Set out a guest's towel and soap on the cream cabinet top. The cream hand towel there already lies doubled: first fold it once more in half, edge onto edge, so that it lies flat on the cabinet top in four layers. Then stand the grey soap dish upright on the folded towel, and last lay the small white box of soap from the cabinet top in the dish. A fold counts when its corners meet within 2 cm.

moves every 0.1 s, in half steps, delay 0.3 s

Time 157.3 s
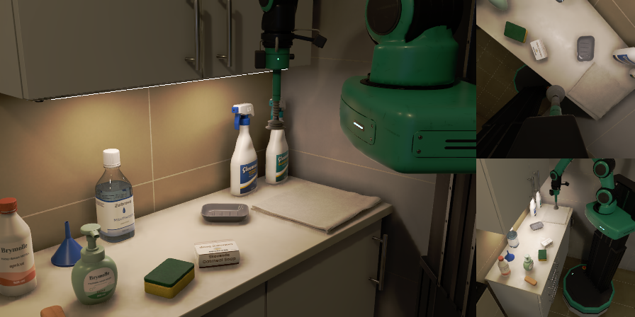C516 R522557523500600500500500600040e546429478

hold
R522500511500504500500
R559498530500510500500
R585498543500514500500
R591500547500516500500
R590500545500516500500
R588498546501514497500
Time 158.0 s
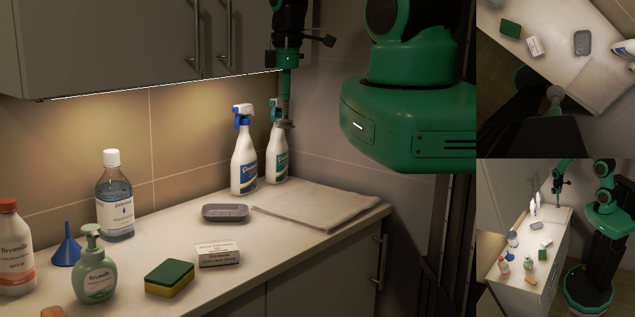C516 R530557527500600500505500600040e549429479

R588498546501514497500
R587500544501514497500
R589500543502516499500
R589500543501516497500
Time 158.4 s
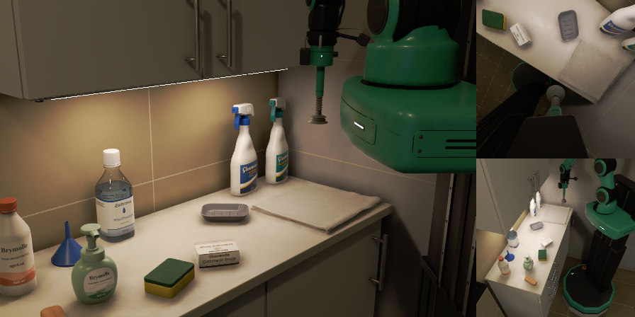C516 R549557537499600499516501599040e557430484

R587498544501514497500
R587498544501514497500
R587498544502516499500
R587500544502516499500
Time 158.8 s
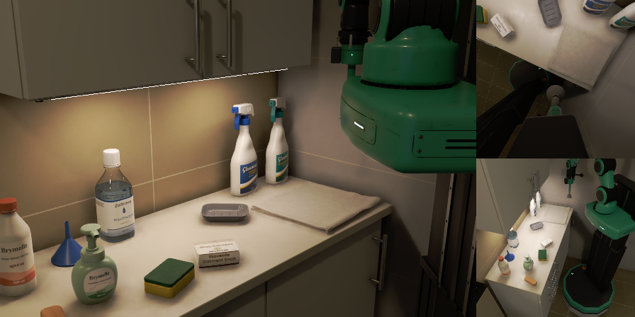C516 R568557547499600500527501596040e565433489

R564500531501512497500
R528498514
hold
hold
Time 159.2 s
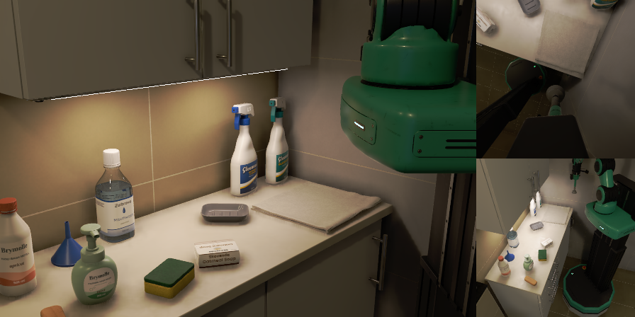C516 R587557556499600500537500593040e574439495

hold
hold
hold
R496498497
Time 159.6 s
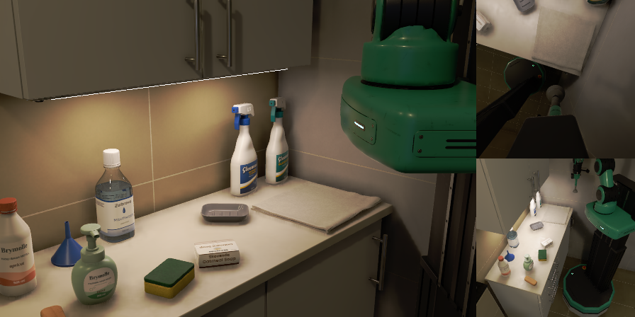C516 R588557558500600500538500592040e576440496

hold
hold
hold
hold
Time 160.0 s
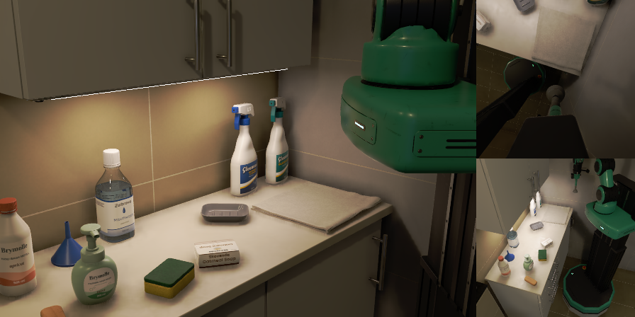C516 R588557557500600500538500592040e576440496

R499506498e501506502
R498516496e501516502
R496528497e500528500
R496538497e501538502
R497548499e502544504
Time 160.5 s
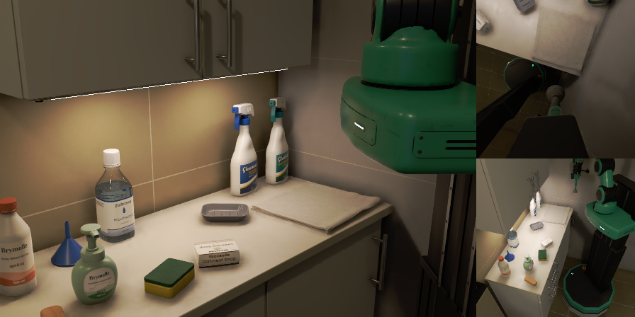C516 R588558557500600500538500592040e576440496

R497546499e502544504
R499542498e501542502
R499538498e500538500
R499536498e500538500
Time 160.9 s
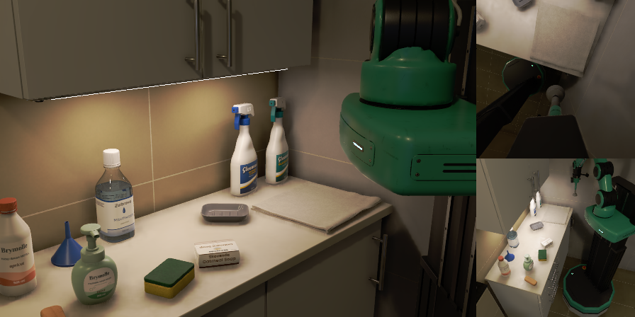C516 R588566557500600500538500592040e576448497

R496534497e500538500
R497534499e500538500
R497534499e500536500
R497536499e500538500
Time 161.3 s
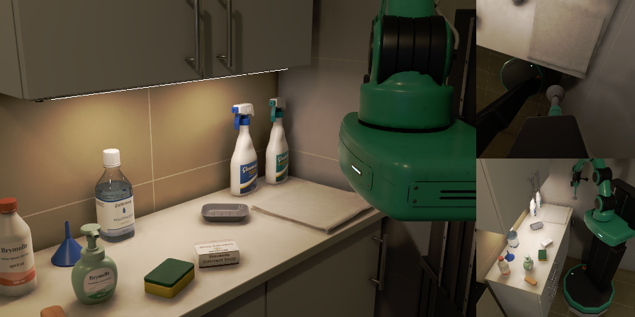C516 R588576557500600500538500592040e576456497

R496536497e500538500
R498538496e500538500
R499536498e500538500
R499538498e501538502
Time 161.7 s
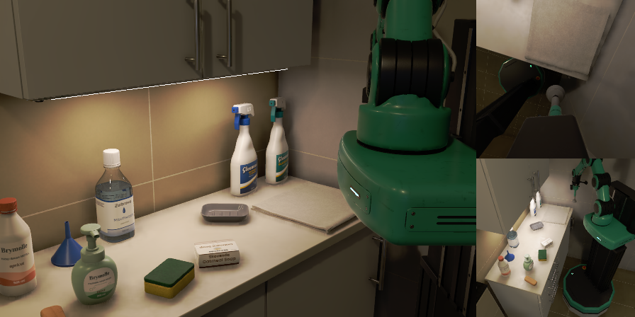C516 R588582557500600500538500592040e576464497

R497536499e500536500
R497534499e500536500
R497532499e500536500
R497534499e500536500
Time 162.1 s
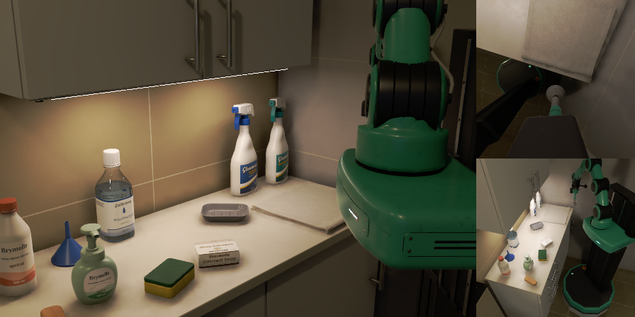C516 R588592557500600500538500592040e576472497

R499534498e502536499
R499534498e502536499
R498530496e501534497
R496522497e499530494
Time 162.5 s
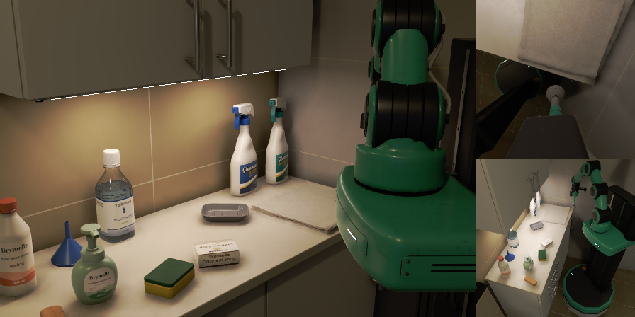C516 R588599557500600500538500592040e576480497

hold
hold
hold
hold
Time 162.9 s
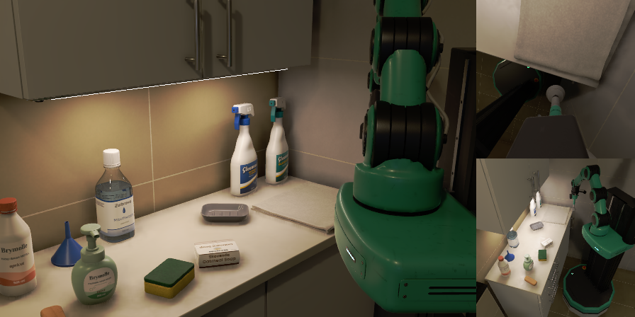C516 R588605557500600500538500592040e576487496

hold
R492530502
R485560506
R479578507
R479572507
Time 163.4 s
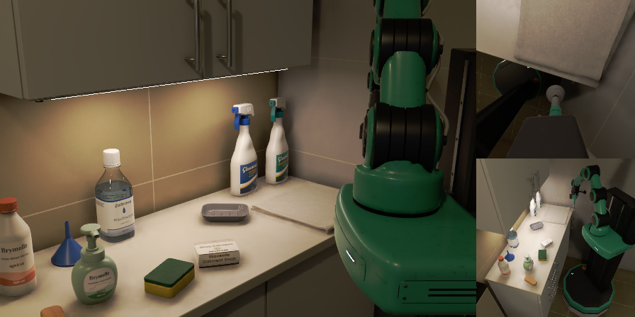C516 R588605557500600500538500592040e576487496

R484564504501500502500
R488550504
R494536501
R495526498
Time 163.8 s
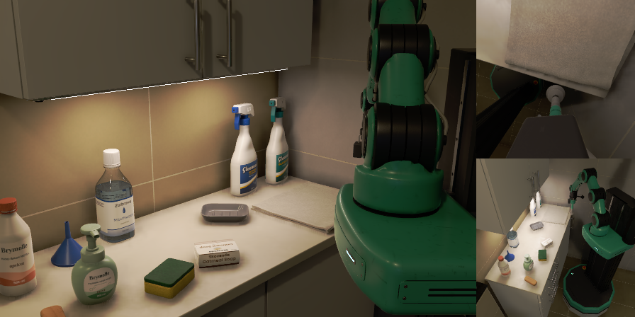C516 R585619559500600499538500592040e575495503

R496520497
R497518499
R499512498
hold
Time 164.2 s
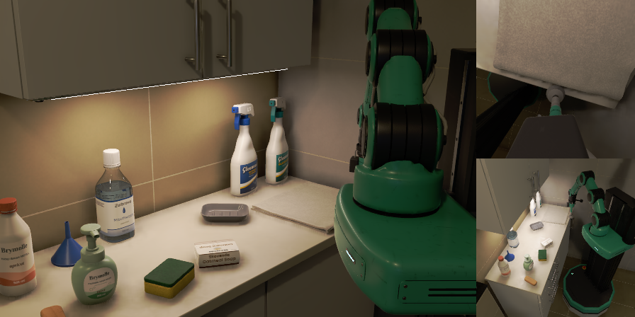C516 R583628559499600499538501592040e575501506

hold
hold
hold
R496494502
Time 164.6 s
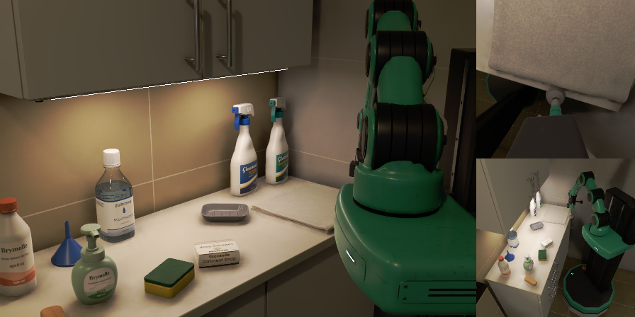C516 R583630559499600500538500592040e575502507

R495486503
R490484507
R487488509
R483492514
R480496518
R477496517503500501500
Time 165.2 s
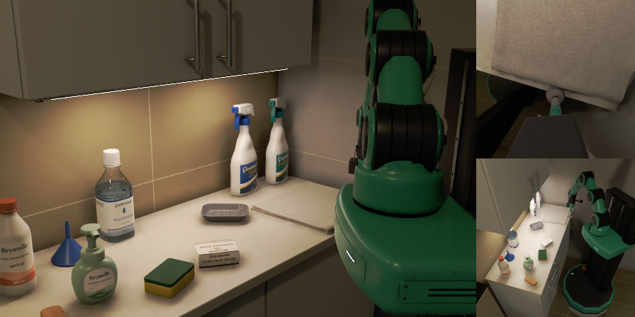C516 R583628560499600500538500592040e575501507

R477496517507500505500
R477492517515498515500
R477490517522498524500
R479486516524500528500
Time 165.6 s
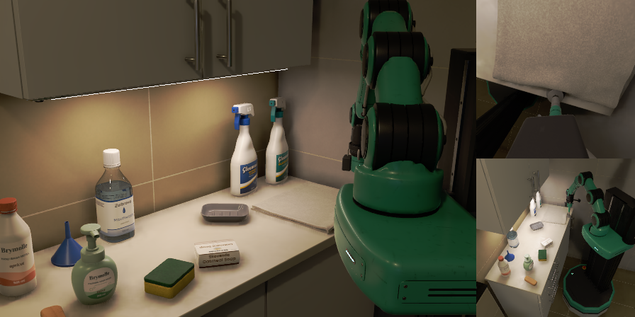C516 R579627564499600500538500592040e573502508

R481486515523500526500
R480484518524500523500
R480482518524500523500
R479482516521500523500
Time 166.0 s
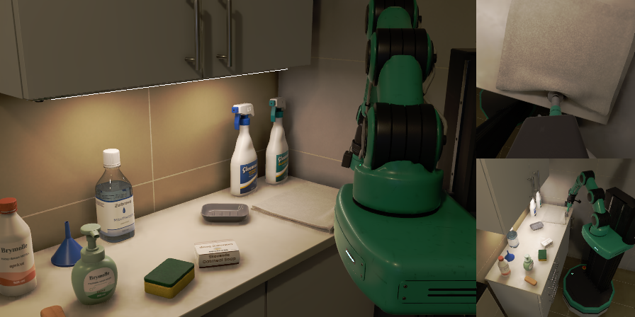C516 R574625568484598514538493592040e576500505

R477482517519500522500
R476478522514500513500
R474478523
R471478522
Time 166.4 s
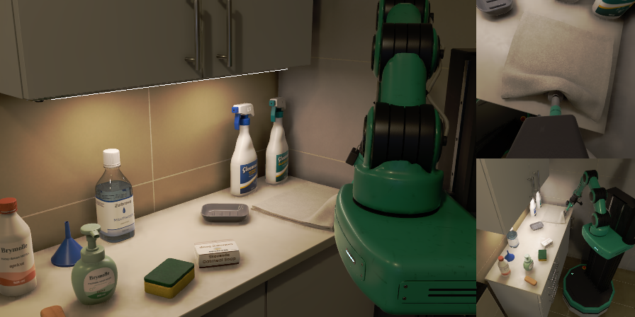C516 R570622571468590529540485590040e580499503

R473480521
R474482523
R472486524
R470488525
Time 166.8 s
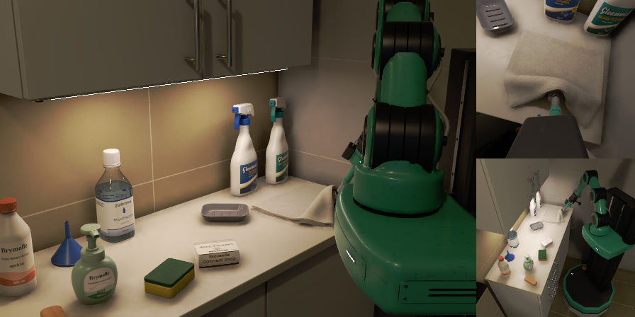C516 R565618576463587534541482589040e579498502

R470490525
R469490526
R471492522
R480494513
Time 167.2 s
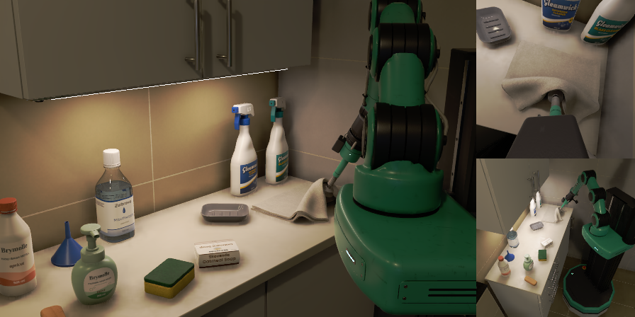C516 R560615582463587534541482589040e575499504

hold
hold
hold
hold
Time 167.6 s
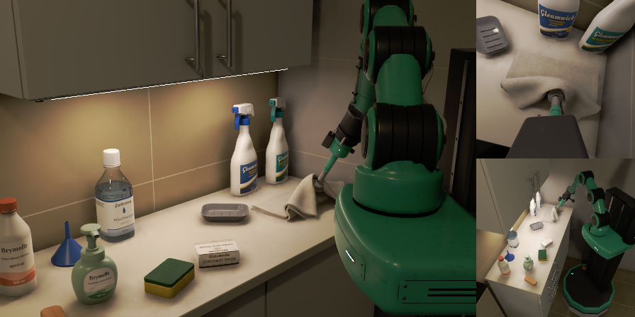C516 R554613586463587534541482589040e572500505

R499500498
R497500499
R490508507
R483516514
R478520519
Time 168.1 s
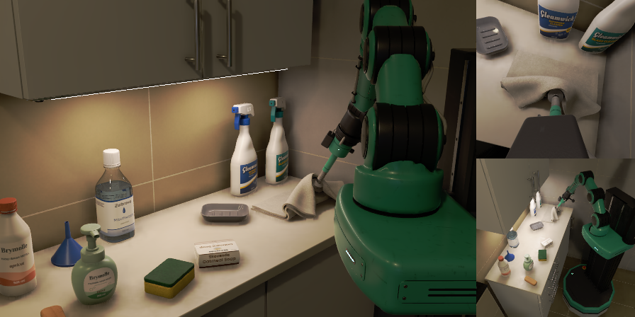C516 R554613586463587534541482589040e572500505

R481514515
R502504495498500496500
R527492474494502494500
R541484462494502492500
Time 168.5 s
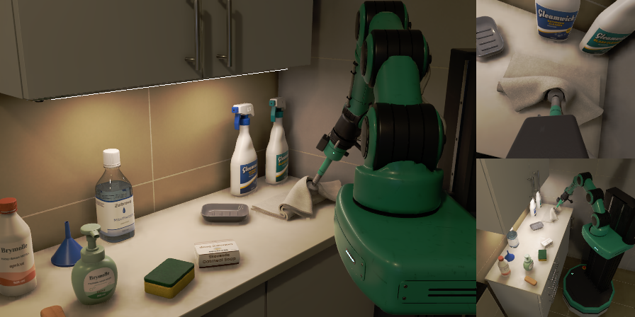C516 R551617590463587534541483589040e571503508

R544482458491500491500
R547480452485500485500
R550476450481500481500
R553472447479500477500
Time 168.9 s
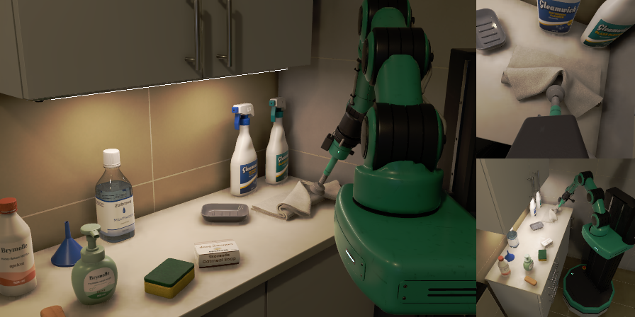C516 R557615584467589531541484590040e572501506

R550474450479500477500
R530482468485500485500
R511492487494500492500
hold
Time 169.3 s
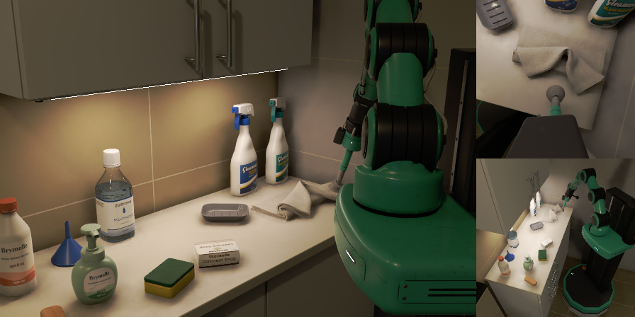C516 R568610574480596519539490591040e573494502

hold
R521516505502514499500
R543532509505528497500
R541542510505528497500
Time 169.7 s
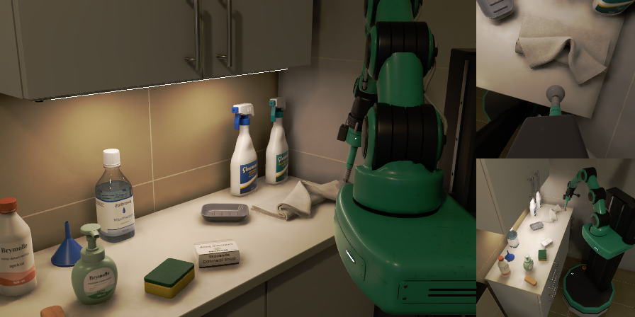C516 R571609572485598514539492592040e573492500

R525546509504520498500
R510550510
R497550511
R488540516
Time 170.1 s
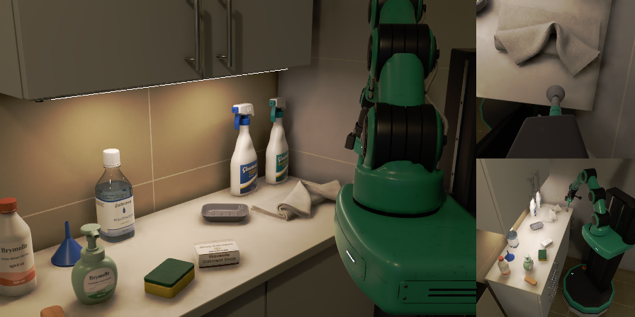C516 R577615573488598519552490585040e575495502

R485524522
R486510528
R484502529
R479498529
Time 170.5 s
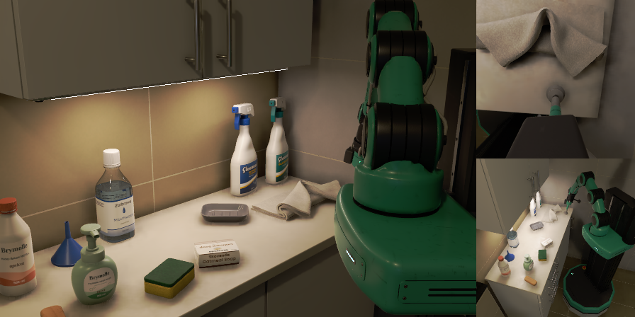C516 R578626577489598519555490583040e576503507

R480496531
R484494529
R483490527
R483482527
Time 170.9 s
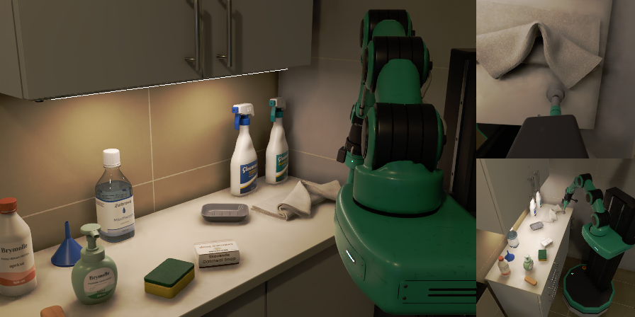C516 R574626584490598519555490583040e574507510

R485478526
R486478525503500501500
R485482526
R484484529504500503500
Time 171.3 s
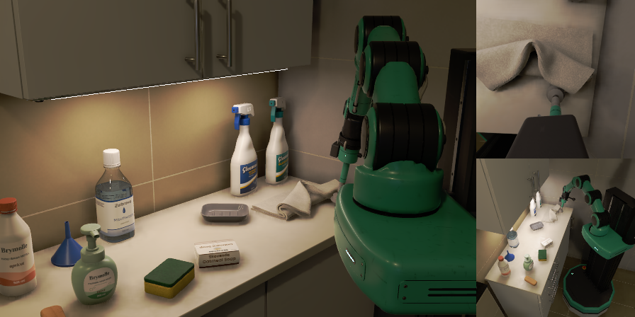C516 R571624590490598519555489583040e572510512

R481488528505500502500
R482490530505500502500
R482492530505500502500
R482496530505500502500
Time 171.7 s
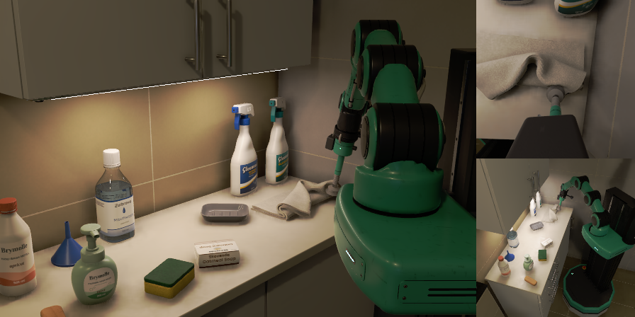C516 R568621596488597521555489583040e571512514

R481494533506500503500
R480496535506500503500
R477496537506500503500
R477498537506502503500
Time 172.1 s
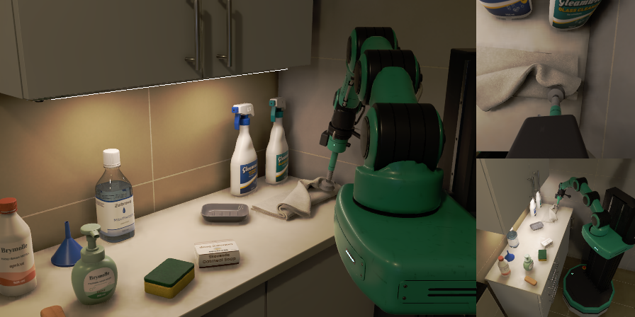C516 R564619603487596524555486582040e569516516

R478496539506502503500
R480492538506500503500
R480484535506500503500
R487462523505500502500
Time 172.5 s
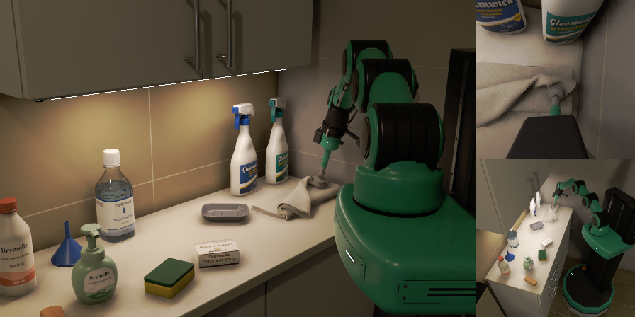C516 R560619611485595528556485581040e568522518

R492446511
R496456502
hold
hold
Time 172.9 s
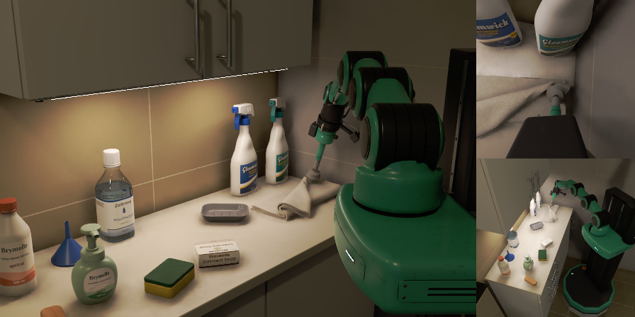C516 R557614618483593532556483581040e567528520

hold
hold
hold
R517496455494498501500
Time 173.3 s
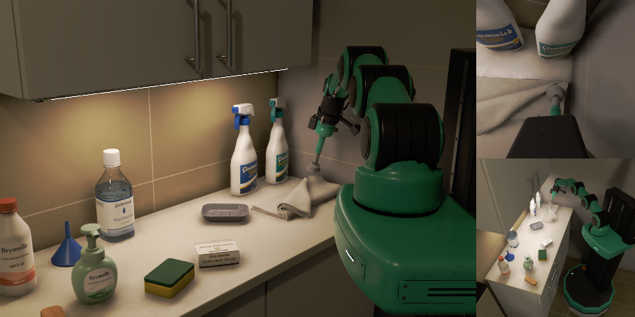C516 R557610618483593532556483581040e567525519

R535496413487498500500
R546492396483498502500
R545498394481498503500
R543498395481498503500
R538500393481498503500
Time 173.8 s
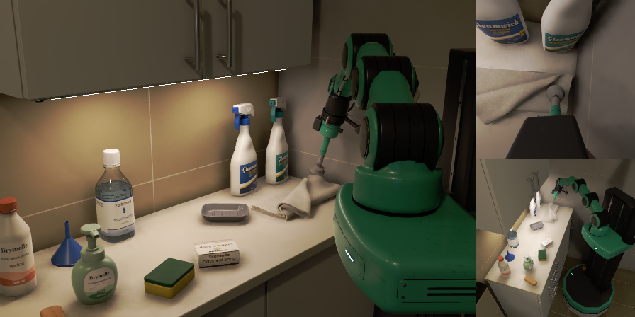C516 R560610609483595528556486582040e569516516

R522504393483498502500
R502512394487498500500
R475522402491498500500
R454534414
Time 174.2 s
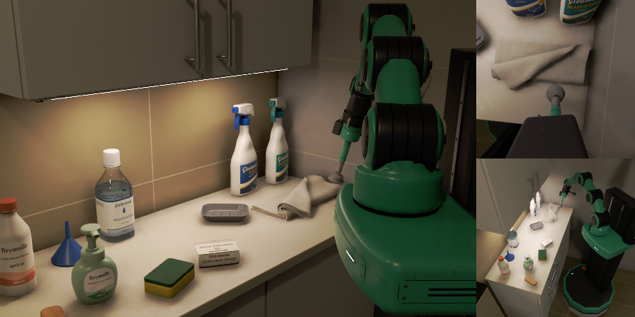C516 R569610590480596517555496583040e574503508

R458544448
R473548478
R481550499
R480546506
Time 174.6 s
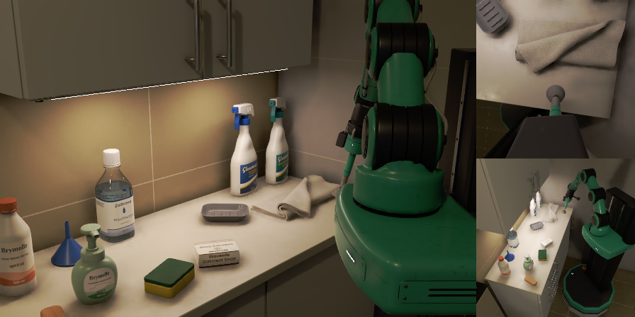C516 R566615567479597510554503584040e573495502

R476528511
R469508514
R465496514
R465494512
